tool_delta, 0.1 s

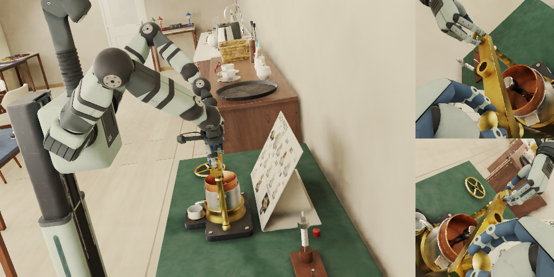R -57 499 1133, -1 100 0, 8 0 100, 15, tips 9 24 104, 25 46 103, 9 57 106, -9 36 46. L -50 501 1334, 1 100 0, -35 0 94, 19, tips 15 -24 104, 20 -55 105, 8 -57 104, -8 -36 47. Base. Camera 759, -5 34 94, 99 15 0

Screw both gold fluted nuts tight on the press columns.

R495500500500499552485t509540478i493490495m495474486r500500500 L500499500501501552483t504460477i497520492m496519491r500501500 B500500500
